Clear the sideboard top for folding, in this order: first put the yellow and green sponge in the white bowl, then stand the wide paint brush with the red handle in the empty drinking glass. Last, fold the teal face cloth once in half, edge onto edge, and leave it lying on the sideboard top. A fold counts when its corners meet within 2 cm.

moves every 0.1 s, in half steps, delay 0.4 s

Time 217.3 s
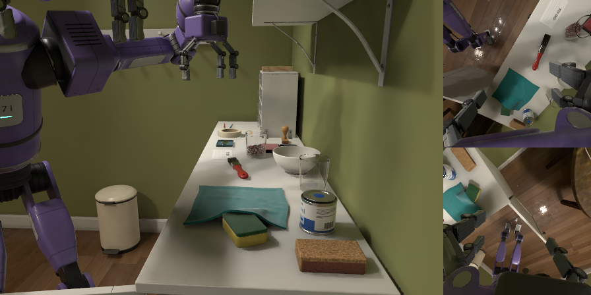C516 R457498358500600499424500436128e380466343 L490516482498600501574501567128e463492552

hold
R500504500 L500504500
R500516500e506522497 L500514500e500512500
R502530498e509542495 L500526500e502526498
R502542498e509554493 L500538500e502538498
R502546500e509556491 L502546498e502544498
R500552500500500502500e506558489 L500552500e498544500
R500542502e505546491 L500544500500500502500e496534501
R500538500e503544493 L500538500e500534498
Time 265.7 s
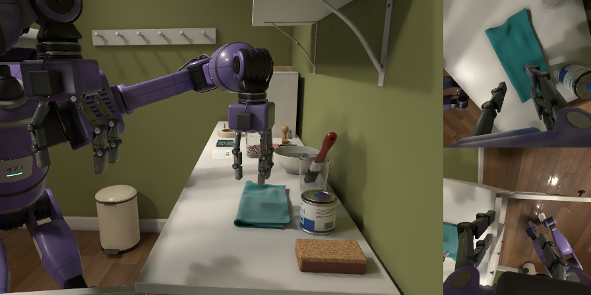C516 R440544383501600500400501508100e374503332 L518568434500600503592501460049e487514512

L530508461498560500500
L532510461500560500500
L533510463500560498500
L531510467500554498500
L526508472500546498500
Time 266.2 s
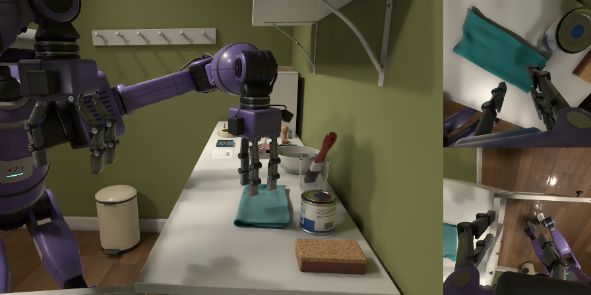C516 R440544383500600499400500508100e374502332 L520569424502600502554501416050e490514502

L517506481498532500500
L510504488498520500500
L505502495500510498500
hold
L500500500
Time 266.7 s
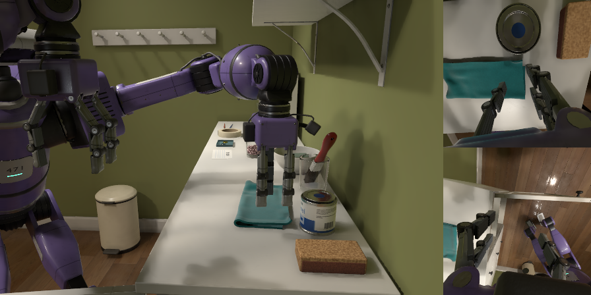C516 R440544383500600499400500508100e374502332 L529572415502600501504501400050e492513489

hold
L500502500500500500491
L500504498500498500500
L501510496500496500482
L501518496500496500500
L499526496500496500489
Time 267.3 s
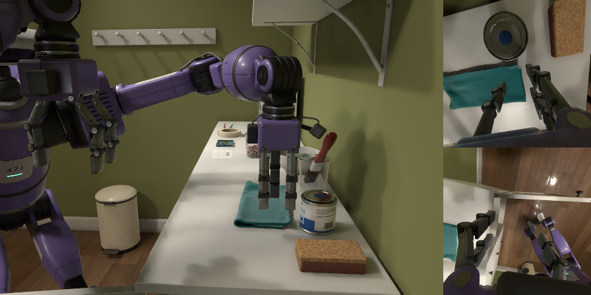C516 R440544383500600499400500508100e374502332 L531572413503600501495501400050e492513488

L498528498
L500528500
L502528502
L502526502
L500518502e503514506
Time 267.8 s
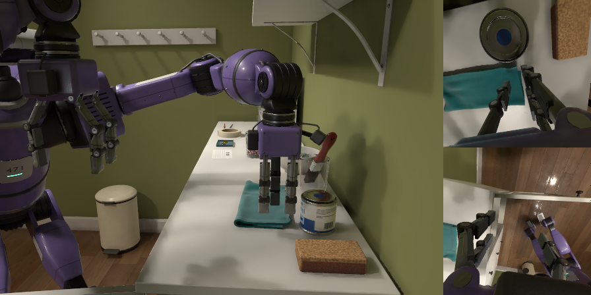C516 R440544383500600499400500508100e374502332 L531576412503600501498501400029e493514487

L498510500500500500503e502510502
L500506502500500500503
L500502500500500500491
L501500504
L499500506500500500482
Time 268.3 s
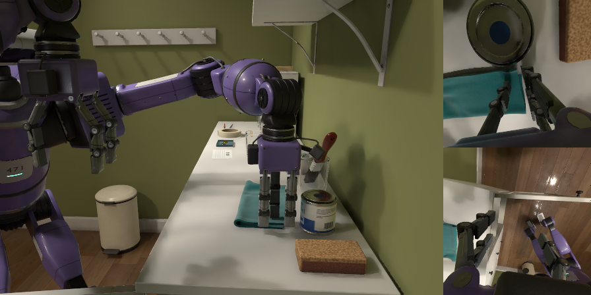C516 R440544383500600499400500508100e374502332 L531583412503600501498501400029e493517487

L499500506
L499500504500500500491
L501500504500500500495
L501500506500500500497
L501500508
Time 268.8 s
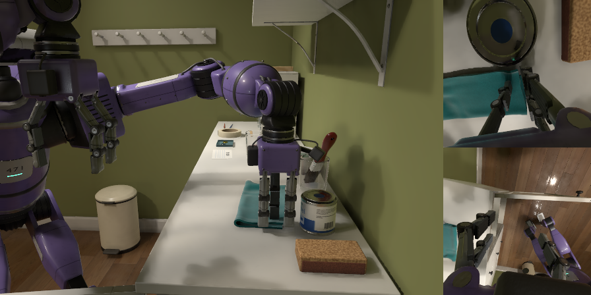C516 R440544383500600499400500508100e374502332 L531584413503600501498501400017e493517488

L499500508
L501500506500500500495
L501500504500500500495
hold
hold
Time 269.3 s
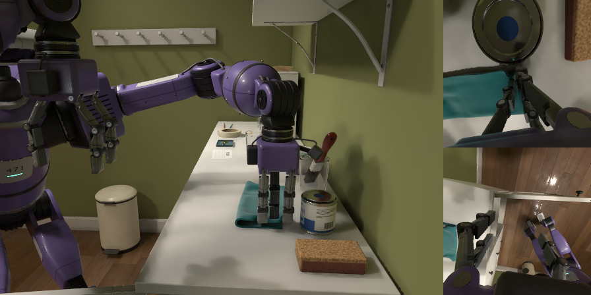C516 R440544383500600500400500508100e374502332 L531584415503600501498501400009e493516490

L498496500
L496490501
L494484501
L492478501
L492480501
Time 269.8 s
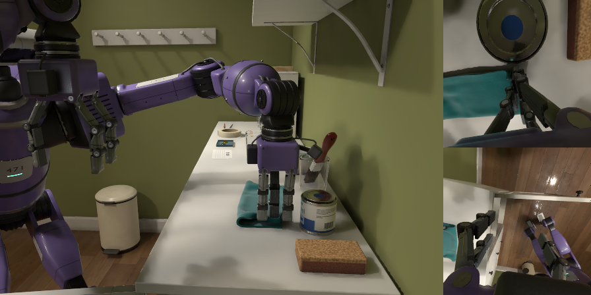C516 R440544383500600499400500508100e374502332 L531584416503600501498501400000e493516490

L496488501
L498494500
hold
hold
hold
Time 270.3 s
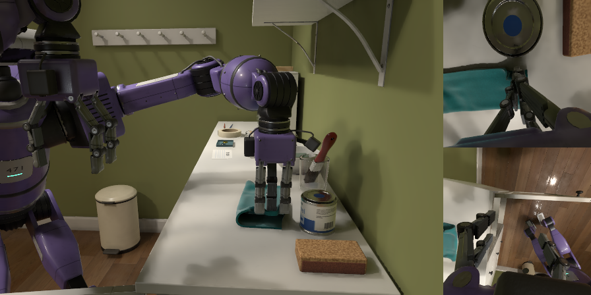C516 R440544383500600499400500508100e374502332 L529579416503600501498501400000e492515491

L491502497
L483504497
L481508495
L483514495
L491516495
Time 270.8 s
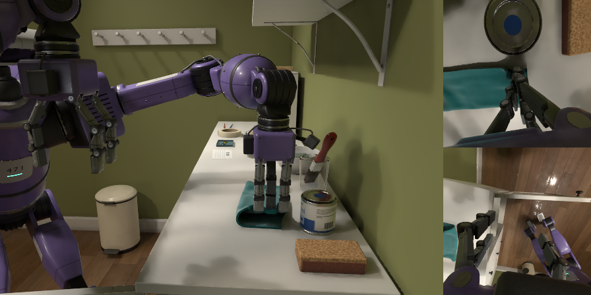C516 R440544383500600499400500508100e374502332 L529579416503600501498501400000e492515491

L499514496498500500528
hold
L499500496
L499496492
L498496490
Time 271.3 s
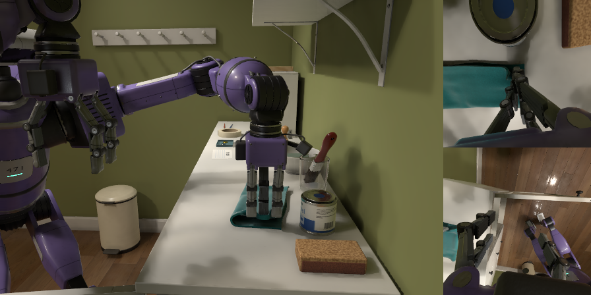C516 R440544383500600499400500508100e374502332 L525582415503600501498501400000e492515492

L498496490
L498496490
L499492494
L500486498500500500508
L500476500
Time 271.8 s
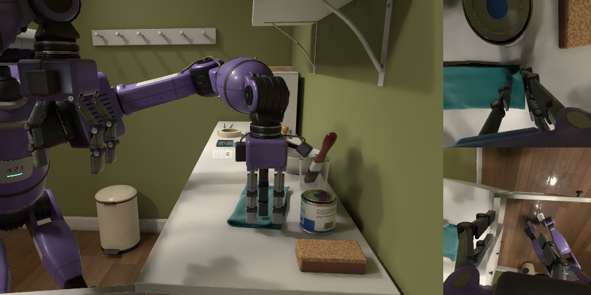C516 R440544383500600499400500508100e374502332 L525582413503600500498500400028e492515491

L496464503502500500531
L493450505
L491440507500500500540
L489442510500500500540
L489448510500500502534
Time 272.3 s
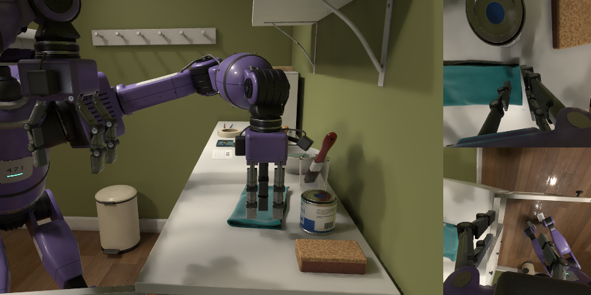C516 R440544383500600499400500508100e374502332 L524577412503600500498500400028e492514490

L493462505
L496476503
L498490500
hold
L500500500
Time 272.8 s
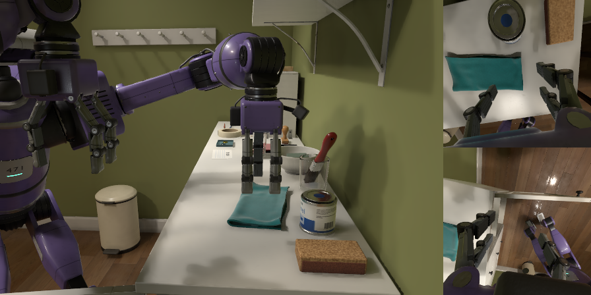C516 R440544383500600500400500508100e374502332 L522562414503600500498500400090e491511492

hold
L498500502500500500505
L493498505
L484494513500500500509
L468486525
L453480538500500500510
L443476547
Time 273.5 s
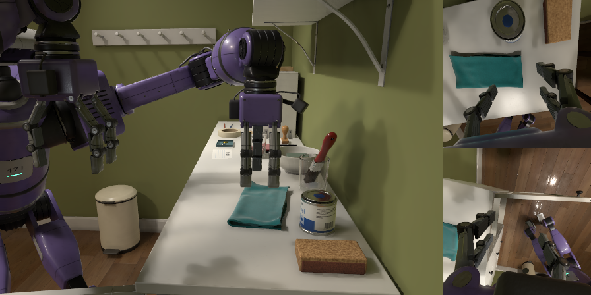C516 R440544383500600500400500508100e374502332 L521560415502600501498501400090e491510492

L436474557500500500513
L436472559
L440468556502500502510
L445470549
L450474542501500504503
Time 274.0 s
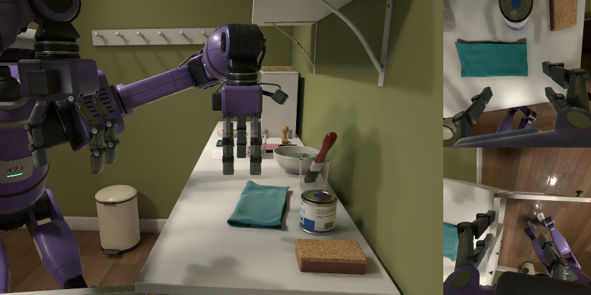C516 R440544383500600500400500508100e374502332 L511556423503600500498501400109e489511502

L463480532
L477486520
L489494510502500502500
hold
hold
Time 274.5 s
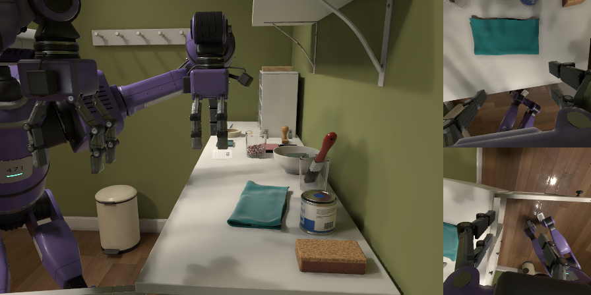C516 R440544383500600500400500508100e374502332 L495548437504600500498500400128e485514516

hold
hold
hold
hold
hold
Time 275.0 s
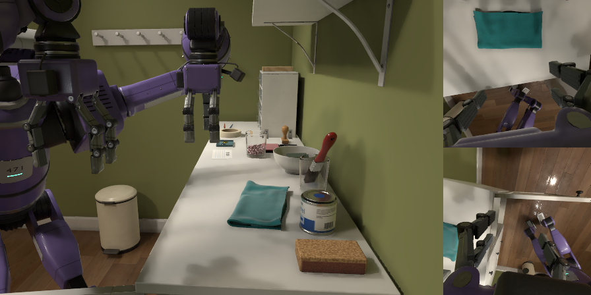C516 R440544383500600500400500508100e374502332 L492546440503600501498501400128e485514518

hold
hold
hold
hold
hold
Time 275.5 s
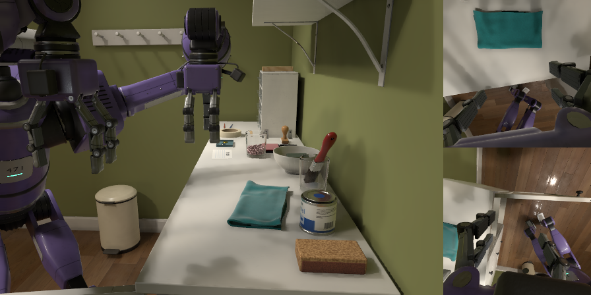C516 R440544383500600499400500508100e374502332 L492546440502600501498501400128e485514518

hold
hold
hold
hold
hold
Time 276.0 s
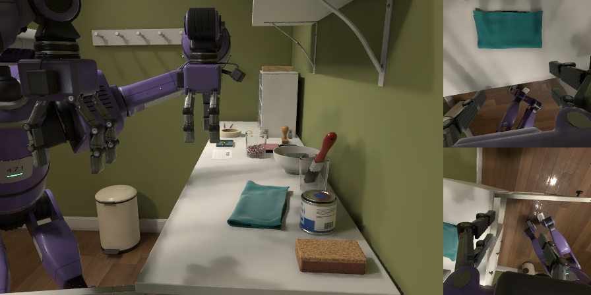C516 R440544383500600499400500508100e374502332 L492546440502600501498501400128e485514518

done
